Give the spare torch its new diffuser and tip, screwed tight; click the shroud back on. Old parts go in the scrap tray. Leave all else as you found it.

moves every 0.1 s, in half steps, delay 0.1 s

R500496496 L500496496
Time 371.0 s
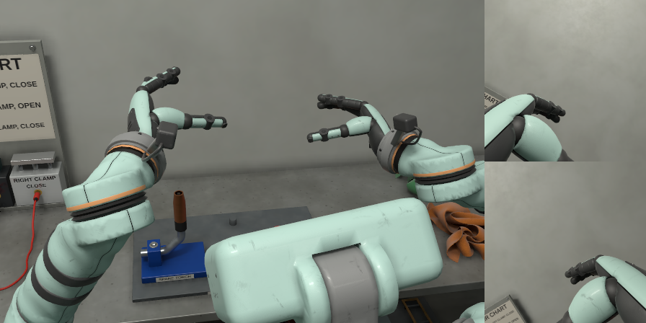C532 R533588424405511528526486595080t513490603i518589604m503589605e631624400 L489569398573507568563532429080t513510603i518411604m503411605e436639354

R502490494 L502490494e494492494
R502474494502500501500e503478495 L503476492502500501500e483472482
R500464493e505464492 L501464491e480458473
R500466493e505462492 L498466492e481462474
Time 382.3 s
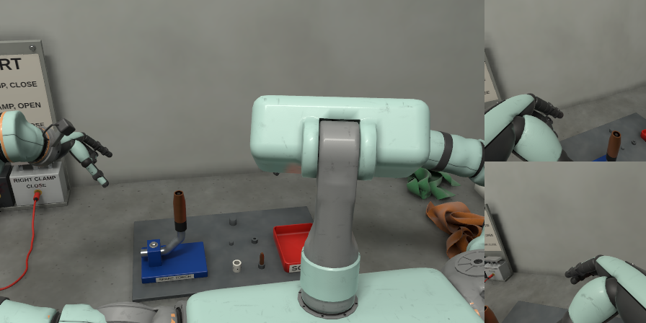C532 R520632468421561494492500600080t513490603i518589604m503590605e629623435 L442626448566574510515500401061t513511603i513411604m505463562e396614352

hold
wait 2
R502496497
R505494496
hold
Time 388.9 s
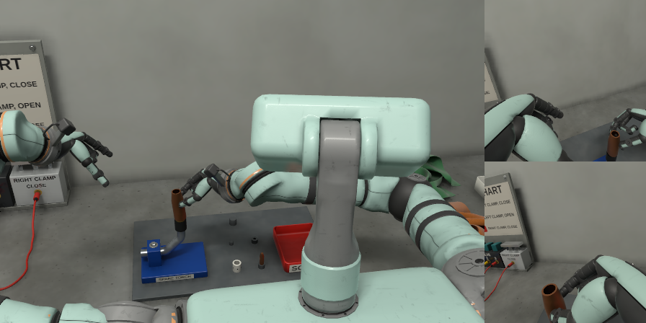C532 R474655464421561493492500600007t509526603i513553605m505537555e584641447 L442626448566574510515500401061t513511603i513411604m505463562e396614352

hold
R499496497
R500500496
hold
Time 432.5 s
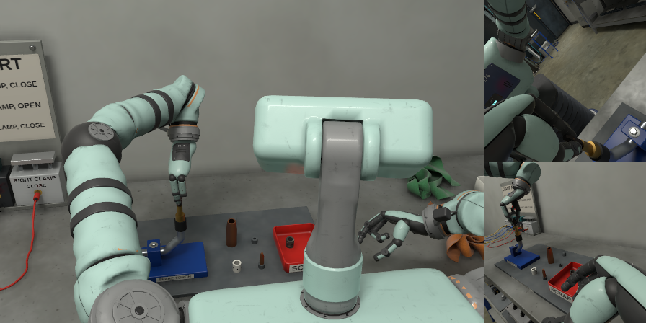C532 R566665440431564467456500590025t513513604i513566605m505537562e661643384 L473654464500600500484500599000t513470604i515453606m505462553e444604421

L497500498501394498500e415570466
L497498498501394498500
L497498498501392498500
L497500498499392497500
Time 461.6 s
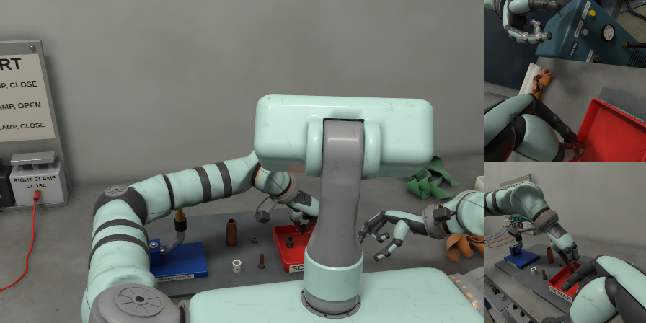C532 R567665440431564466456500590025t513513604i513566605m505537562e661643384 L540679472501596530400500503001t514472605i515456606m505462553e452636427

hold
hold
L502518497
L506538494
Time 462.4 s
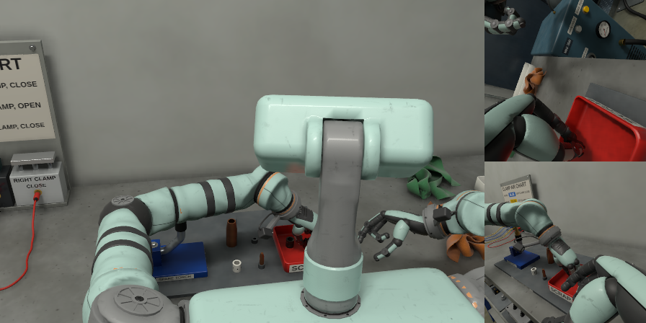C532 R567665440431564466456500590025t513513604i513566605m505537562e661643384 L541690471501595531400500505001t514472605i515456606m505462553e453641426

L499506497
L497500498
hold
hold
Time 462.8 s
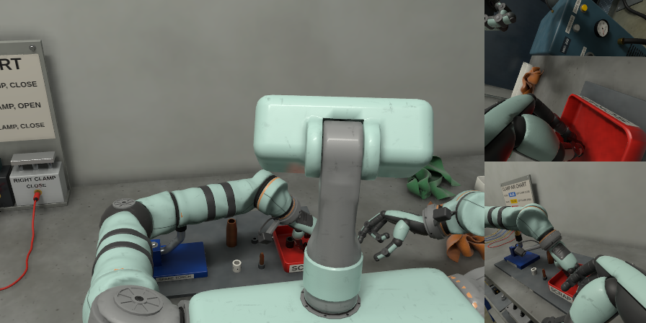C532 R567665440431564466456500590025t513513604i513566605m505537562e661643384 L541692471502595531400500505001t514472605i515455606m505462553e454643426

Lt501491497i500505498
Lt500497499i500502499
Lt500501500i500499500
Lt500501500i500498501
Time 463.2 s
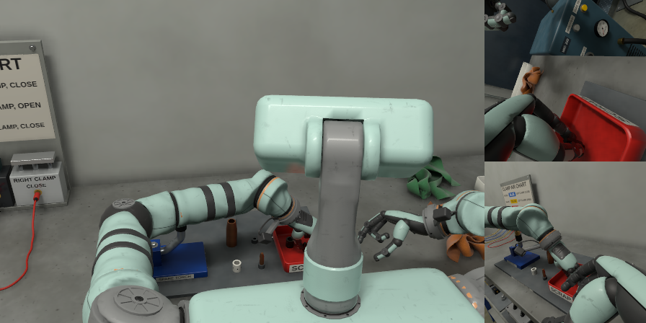C532 R567665440431564466456500590025t513513604i513566605m505537562e661643384 L541692471502595531400500505002t513473605i514455606m505462553e454643426

Lt500501500i500497501
Lt500501500i500496501
Lt500505500i499493500m500500501
L499496497t500509499i499488499m500501504
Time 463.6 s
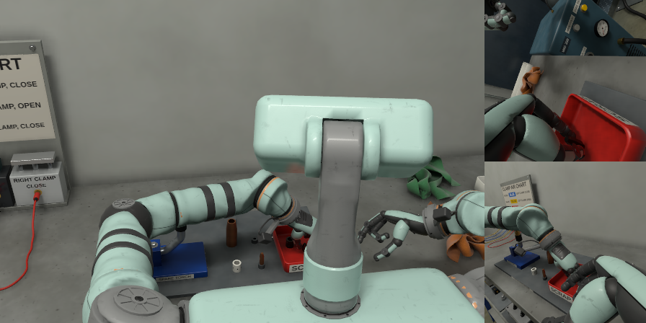C532 R566665440431564466456500590025t513513604i513566605m505537562e661643384 L541692471501595531400500505005t513475605i514452607m505462553e454643426

Lt500513499i499485498m500500505
Lt499509499m500500504
Lt499504500m500501505
Lt500499500m500501504
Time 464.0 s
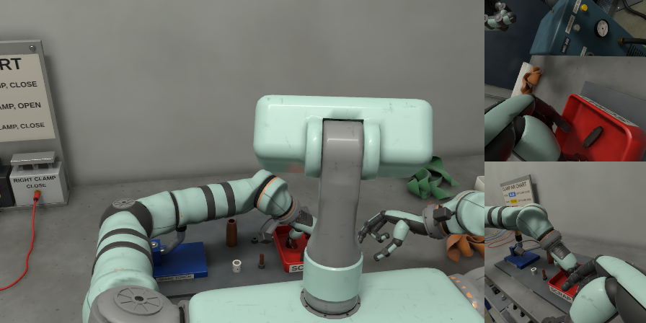C532 R566665440431564466456500590025t513513604i513566605m505537562e661643384 L541692471501595531400500505023t513486604i513438605m505462558e454643426

L499492497m500501504
L497472498t500499500
L495448497500502500500
L482440491494508501500
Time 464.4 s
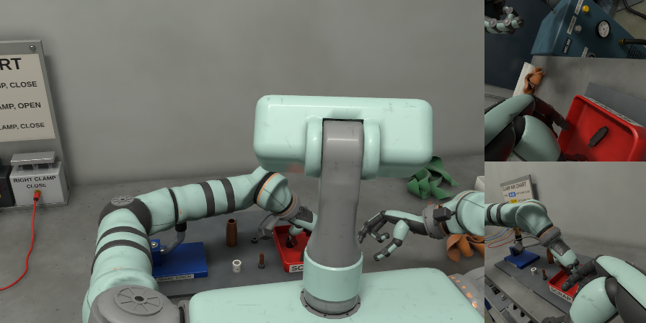C532 R566665440431564466456500590025t513513604i513566605m505537562e661643384 L541688471501595531400500505022t513485604i513436605m505464562e453642426

L462448485486514503500
L445470479481520504500
L432494476475524505500
L428506475473526504500
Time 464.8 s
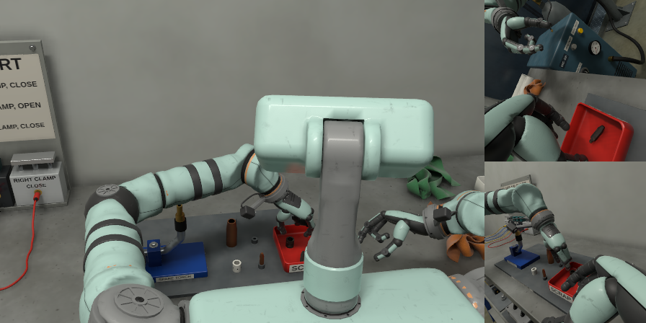C532 R567665440431564466456500590025t513513604i513566605m505537562e661643384 L532680468502598520401498517023t513485604i513436605m505464562e448635426

L432508476475526505500
L443506478478522505500
L455504481483516504500
L475502487489510502500
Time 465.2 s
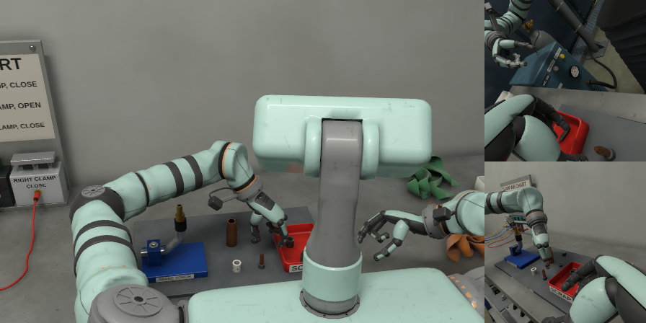C532 R566665440431564466456500590025t513513604i513566605m505537562e661643384 L519681463501600503406500534023t513485604i513436605m505464562e443635424

hold
L497498498
hold
hold
hold
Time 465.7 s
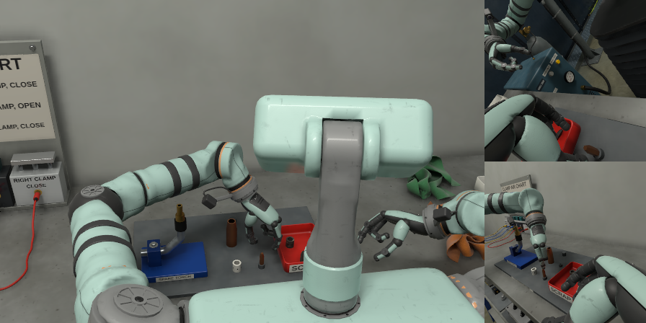C532 R567665440431564466456500590025t513513604i513566605m505537562e661643384 L517682462500600500407500537023t513485604i513436605m505464562e442635424

L497514498t500495500i500504500
L496528500500498500500
L496530500i500504500
L497528498t500497500
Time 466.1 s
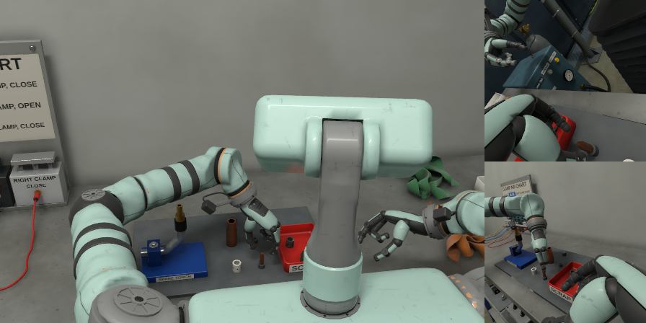C532 R566665440431564466456500590025t513513604i513566605m505537562e661643384 L516686462500600499407500536017t513482605i513439605m505464562e442636424

L497526498t500499500
L497520498502498501500t500497500i500502500
L498510496t500493498i500506499m500500498
Lt500501500i499500500m500499500
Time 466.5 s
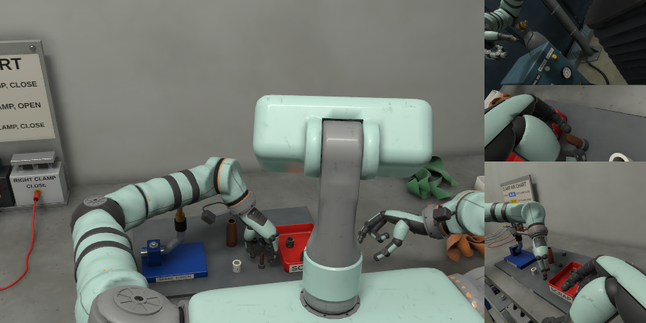C532 R566665440431564466456500590025t513513604i513566605m505537562e661643384 L516692462500600500407500536015t513480605i513441605m505464562e443640423

Lm500500501
Lt500504501m500500501
Lt500498500i500501500
Lt500495500i500504500
L500496500t500494500
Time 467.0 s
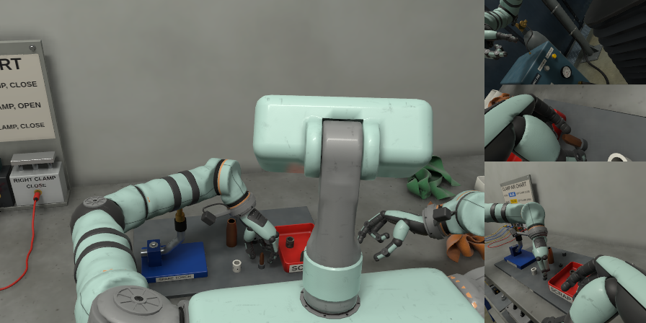C532 R566665440431564466456500590025t513513604i513566605m505537562e661643384 L516692462500600500406500535014t513480605i513441605m505464562e442640423

Li500504500
Lt500496500i500504500
Lt499496500i500504500
Lt500496500i501504500
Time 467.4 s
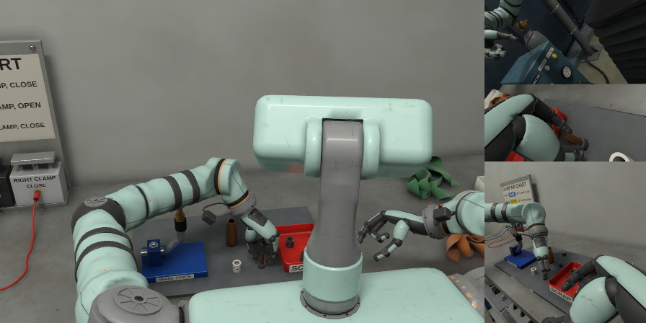C532 R566665440431564466456500590025t513513604i513566605m505537562e661643384 L516692462500600500406500535006t513474605i513446605m505464562e443640423

Lt500496500i501504500
Lt500495500i500504500
Lt500495500i500504500
Lt500498499i500502499
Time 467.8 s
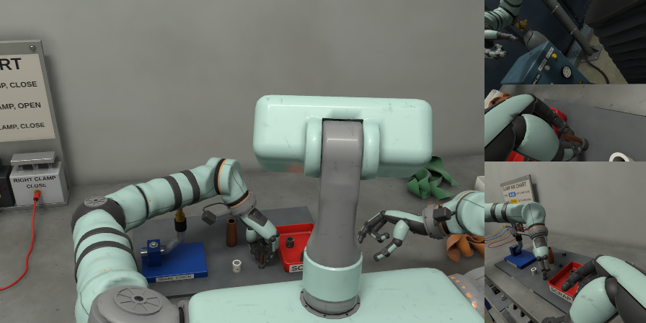C532 R566665440431564466456500590025t513513604i513566605m505537562e661643384 L516692462500600500406500535001t513470605i514450605m505464562e443640423

Lt501494498i501506498m500500499
Lt501491496i502509496m500500497
L499492497
L498486496t501491497i502509497m500500497
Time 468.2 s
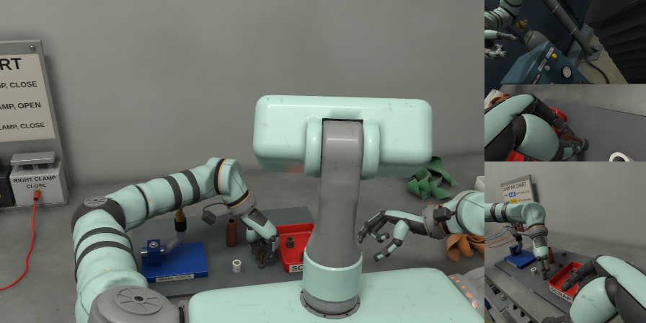C532 R566665440431564466456500590025t513513604i513566605m505537562e661643384 L516692462500600500406500535000t513468604i513451605m505463561e443640423

L498480496m500500497
L499476497
L498470499m500500497
L498468499
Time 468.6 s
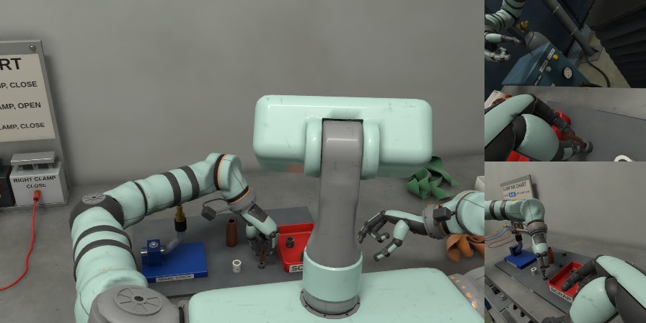C532 R566665440431564466456500590025t513513604i513566605m505537562e661643384 L516688462500600500406500535000t513468604i515451605m505463557e442638424

L499480497
Lt501491497i500509497m500500498
L498496496
hold
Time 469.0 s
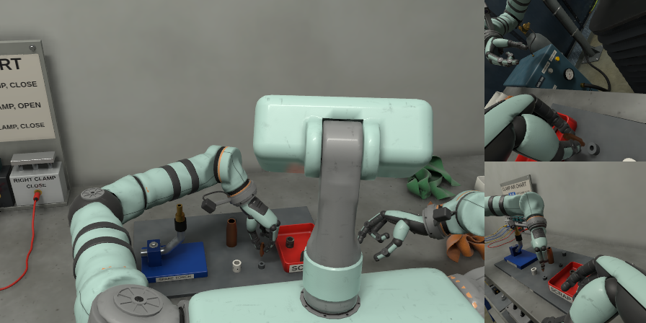C532 R566665440431564466456500590025t513513604i513566605m505537562e661643384 L516685462500600500406500535000t513468604i514451605m505463555e442636424

L497492498m500499498
L492468497
L486440496
L480416494
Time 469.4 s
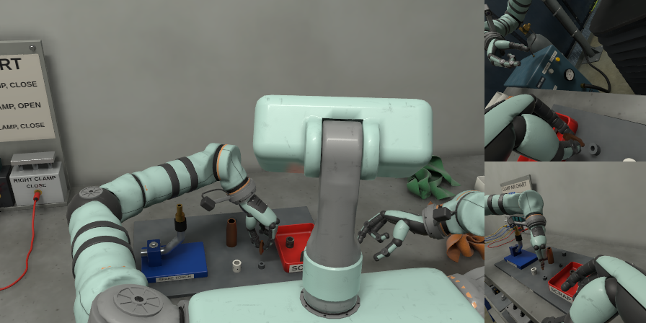C532 R566665440431564466456500590025t513513604i513566605m505537562e661643384 L515682462500600500406500535000t513468604i513451605m505462553e441634424

L475402494
L469398492498498499500
R494498498 L462402492498496499500
R473502509500508500500 L444414490500488500500
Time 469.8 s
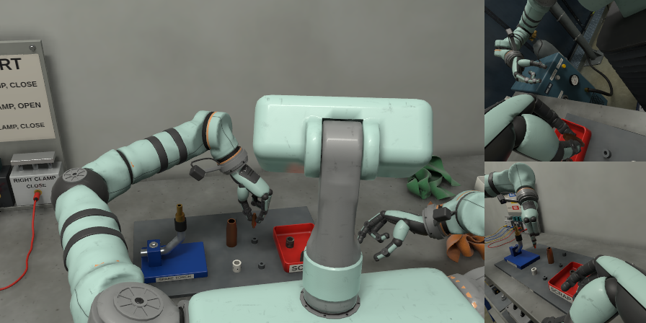C532 R566665440431564466456500590025t513513604i513566605m505537562e661643384 L510662461500600500406500534000t513468604i513451605m505462553e437623422

R448508519498518499500e487488553 L425430490500480500500
R428514527499526497500e475520572 L408452491498472499500
R416514531501530498500e455572581 L399472490498466499500
R409514534502532501500e434608581 L395484490499464502500
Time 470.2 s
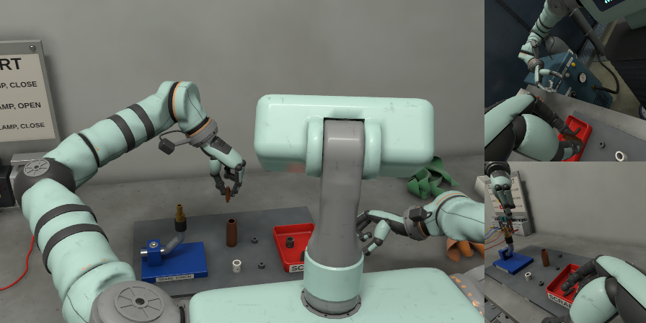C532 R556668445428565474467501594025t513513604i513566605m505537562e658643395 L495646460500600500402500520000t513468604i513451605m505462553e425615413

R409514534502532501500e411614579 L398488489499464502500
R412514534502532501500 L399492487500464500500
R413516532503532499500 L398492489500464500500
R416524524503526499500 L398490489497466501500
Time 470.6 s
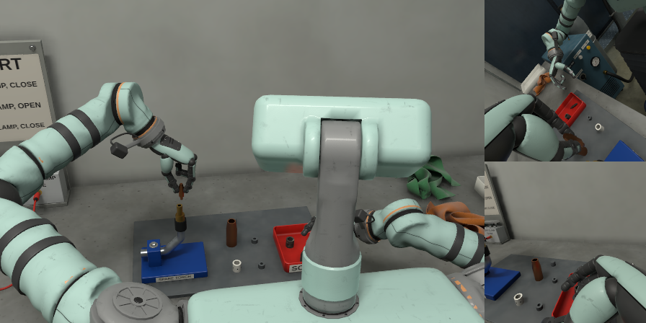C532 R537672453424564491489501599025t513513604i513566605m505537562e640666411 L472644458500600501400500492000t513468604i513451605m505462553e410614398

R423534517502518501500 L400490488499466502500
R433542512500512500500 L416492491500470500500
R442546505 L433492493500476500500
R454542501 L464494496499486502500
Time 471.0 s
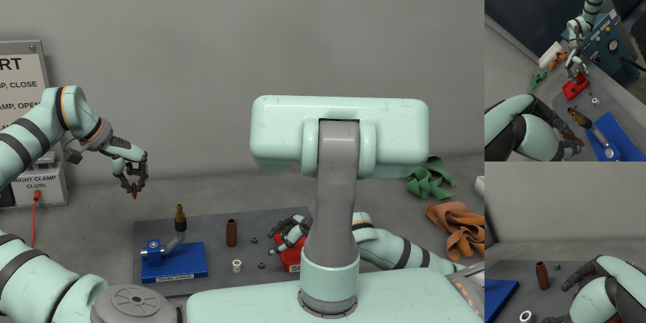C532 R519680458423564502503501600025t513513604i513566605m505537562e620681418 L450643456501600500406501467000t513468604i513451605m505462553e402613384

R464536501
R481520500 L504498498
R497504498
hold
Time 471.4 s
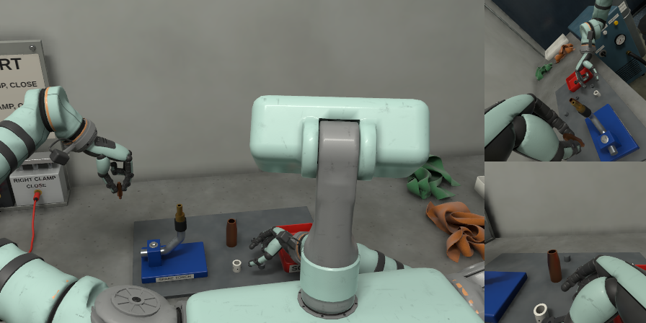C532 R511688459423564503504501600025t513513604i513566605m505537562e612686416 L445643456500600500408500461000t513468604i513451605m505462553e401612381

hold
hold
hold
R504498500 L503496499
R506498502 L506496499
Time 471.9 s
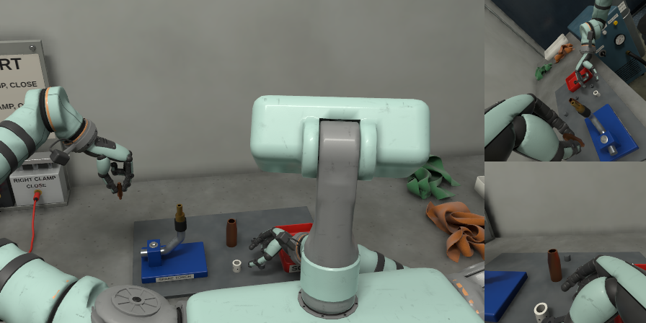C532 R511688459423564503504500600025t513513604i513566605m505537562e611686416 L445643456500600500408500461000t513468604i513451605m505462553e401612381

R504496500
hold
hold
hold
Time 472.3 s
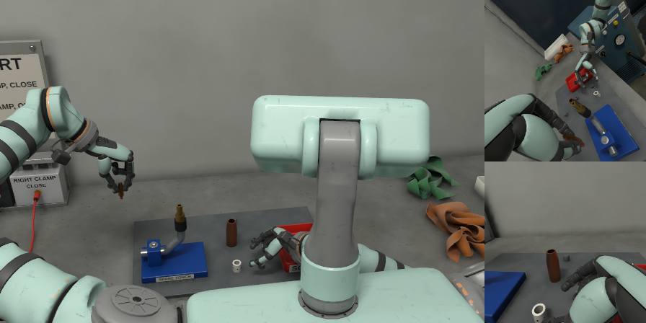C532 R512688459423564503504500600025t513513604i513566605m505537562e612686416 L446643456500600500408500461000t513468604i513451605m505462553e401612382

R489510498t500502500i500498500
R478522500t500506499i500494499m500500499
R474524500t500501500i500498500m500500501e477508499
R475524498t500505499i500495499m500500499e477508499
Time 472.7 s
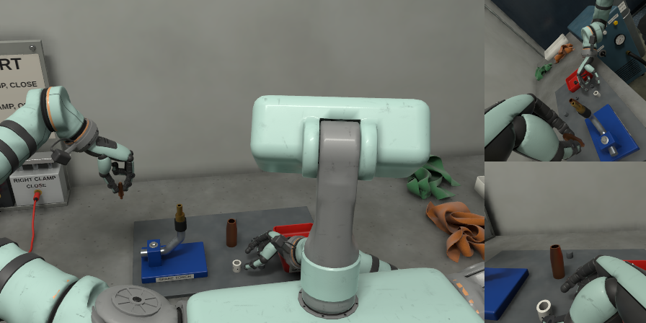C532 R508691460423564503504500600021t513516604i513562605m505537562e610687416 L446643456500600500408500461000t513468604i513451605m505462553e401612382

R478520498t500499500i500501500m500500501e479508499
R482514498e482506498
R491506499e488502500
Re497500501
